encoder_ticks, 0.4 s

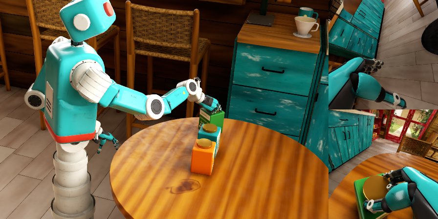R joints 58 0 -32 50 -7 -56 95, 544 -58 853, 47 40 -79, 65 -76 0, 34, tips 12 2 83, 10 62 84, 4 29 48, -6 27 43, -14 26 39. L joints -26 22 -23 106 -23 -38 47, 189 132 643, 0 0 -100, -100 0 0, 63, tips 10 8 81, 14 -69 82, 3 -70 83, -8 -70 80, -19 -69 68. Torso joints 318. Camera -338 -1264 1615, 43 77 -47, 89 -46 5
2709,2044,1682,2622,1965,1409,3132,34,12,2,83,10,62,84,4,29,48,-6,27,43,-14,26,39,1747,2301,1789,3250,1787,1620,2583,63,10,8,81,14,-69,82,3,-70,83,-8,-70,80,-19,-69,68,318

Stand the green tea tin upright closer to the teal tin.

2709,2049,1684,2631,1977,1405,3116,16,12,27,79,11,40,84,4,29,45,-6,27,41,-13,26,35,1748,2302,1789,3250,1788,1619,2582,63,10,8,81,14,-69,82,3,-70,83,-8,-70,80,-19,-69,68,318
